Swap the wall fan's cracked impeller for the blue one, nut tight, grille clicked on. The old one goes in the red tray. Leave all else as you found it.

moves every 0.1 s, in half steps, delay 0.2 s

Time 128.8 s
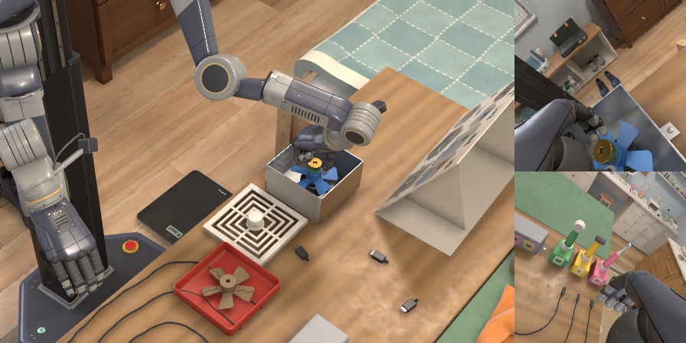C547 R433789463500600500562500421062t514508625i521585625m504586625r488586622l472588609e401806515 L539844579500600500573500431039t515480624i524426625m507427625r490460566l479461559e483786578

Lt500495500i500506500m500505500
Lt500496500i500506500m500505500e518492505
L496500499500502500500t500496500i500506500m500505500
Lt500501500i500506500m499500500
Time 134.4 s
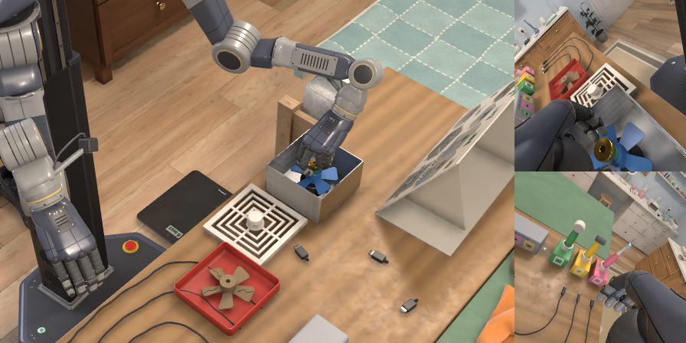C547 R433789463500600500562500421062t514508625i521585625m504586625r488586622l472588609e401806515 L540844578500600500567500574039t515480624i524426626m506426625r490459562l479460556e491799620

L496502501502392499500r500500502l500500502
L496502501502394499500
L498502499500394500500
L497502497500396500500
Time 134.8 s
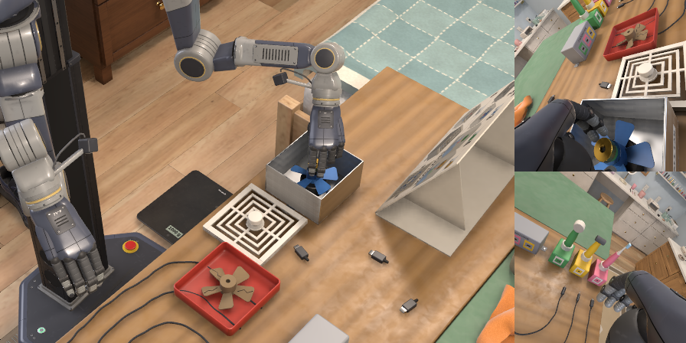C547 R433790463500600500561500421062t514508625i521585625m504586625r488586622l472588609e401806515 L540844579500600500491500600039t515480624i524427626m506426625r490459565l478461559e469808622

L495502497502402499500
L494502495502410499500
L496504493502414499500
L496504495502416501500
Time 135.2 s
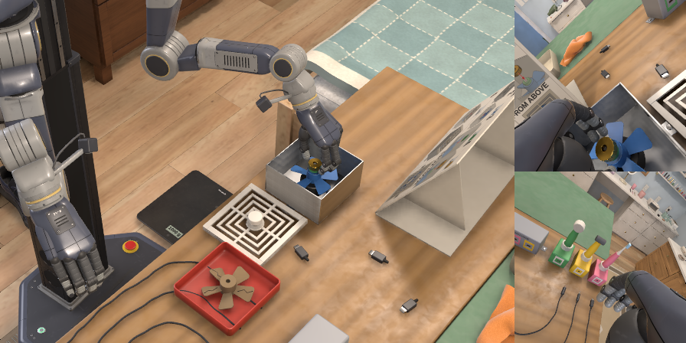C547 R433790463500600500561500421062t514508625i521585625m504586625r488586622l472588609e402806515 L540844579500600500424500565039t515480624i524427626m506426625r490459566l478461559e451810624

L496504495501416502500
L496504495500412500500
L496502495502408499500
L496502495502402501500
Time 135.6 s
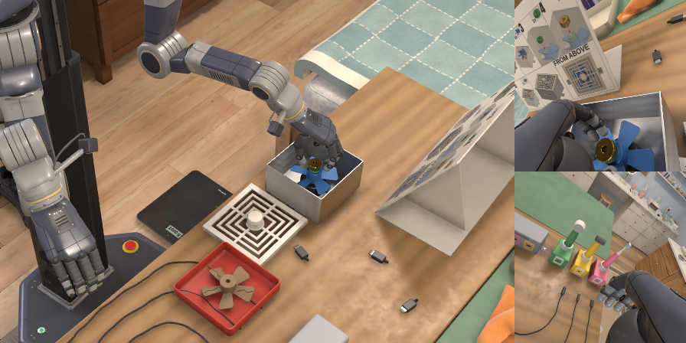C547 R433790463500600500562500421062t514508625i521585625m504586625r488586622l472588609e402806515 L540844579500600499400500505039t515480624i524427626m506426625r490459566l478461559e449810625

L498502494501396502500
L499502496501392502500e587482449
L497502497501392502500
L497500497501412502500
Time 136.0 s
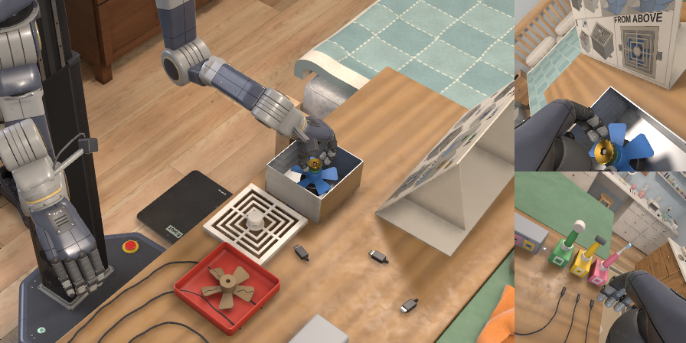C547 R433790463500600500562500421062t514508625i521585625m504586625r488586622l472588609e402806515 L540844579501600499424501435039t515480624i524427626m506426625r490459566l478461559e463809618

L494500495501438504500
L495502497499452504500
L498502499499456502500
L500500500500456500500e513486467
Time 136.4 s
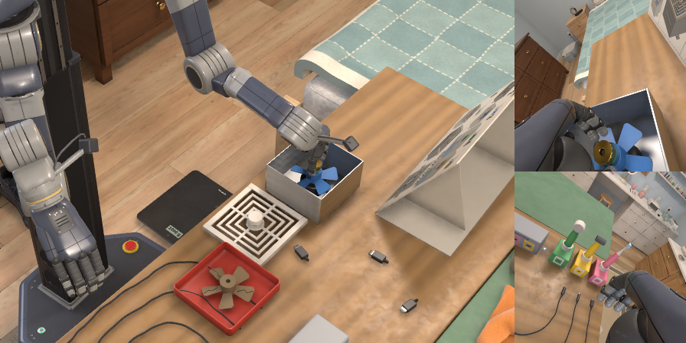C547 R433790463500600500562500421062t514508625i521585625m504586625r488586622l472588609e402806515 L540844579501600500474501403039t515480624i524427626m506426625r490459566l478461559e476804606

L499500498500452500500e498482444
L497500497500450500500e498474436
L495502497500448500500e508468441
L496502499500446500500e521464450
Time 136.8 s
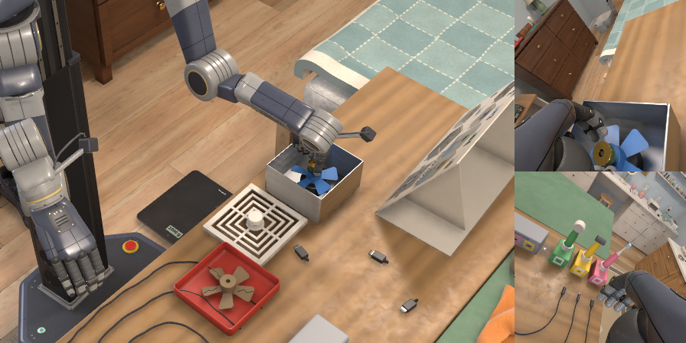C547 R433790463500600500561500421062t514508625i521585625m504586625r488586622l472588609e402806515 L540844579501600500510500400039t515480624i524427626m506426625r490459566l478461559e478800596

L496502501500428500500e540450451
L498502499500410500500e558438456
L496500495500434500500
L495500497500474500500
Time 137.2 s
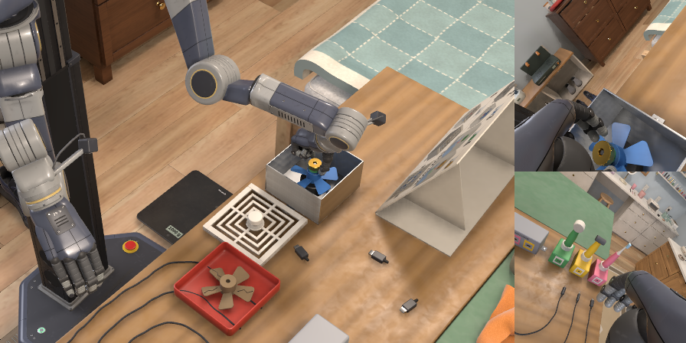C547 R433790463500600500561500421062t514508625i521585625m504586625r488586622l472588609e401806515 L540844579500600500557500418039t515480624i524427626m506426625r490459566l478461559e479791582

L496500501500494500500
hold
Lt500498501i500503500m500502500
Lt500496501i500506500m500505500
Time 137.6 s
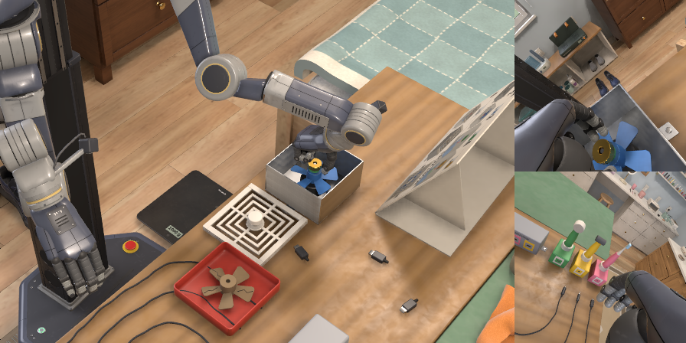C547 R433790463500600500562500421062t514508625i521585625m504586625r488586622l472588609e402806515 L540844579500600500573500431039t515480624i524427626m506426625r490459566l478461559e483786578

Lt500495500i500506500m500505500
L496500499500502500500t500494500i500506500m500505500
L496500499t500494500i500506500m500505500
L496500499500502500500i500506500m500505500
